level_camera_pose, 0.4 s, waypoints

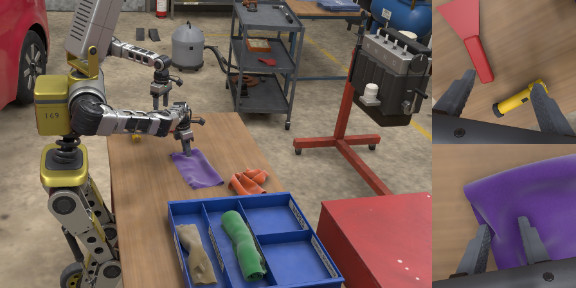R -45 1114 1904, 18 98 2, 39 -5 -92, 36. L -176 977 2052, 0 100 0, -45 0 -89, 70. Base. Camera 1130, 4 49 87, 100 -7 0
R489779726518598502539495408036 L456744763500600500455500411070 B500500500

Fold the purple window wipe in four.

R489780725518598502539495408024 L456744763499600500456500410070
